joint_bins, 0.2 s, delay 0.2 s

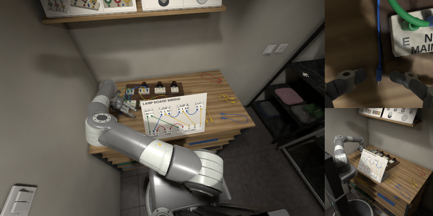R joints -65 82 -61 68 48 79 89, 620 386 16, 0 0 -100, -33 -94 0, 41, tips 0 -34 159, 30 123 158, 0 30 160, -30 125 157. Torso joints 837. Base. Head -9 55. Camera 12 145 876, 56 -9 -82, -16 -99 0

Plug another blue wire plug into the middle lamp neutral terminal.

128 129 128 127 129 128 128 40 128 132 128 128 128 128 128 127 128 128 128 128 130 128 128 128 128 128
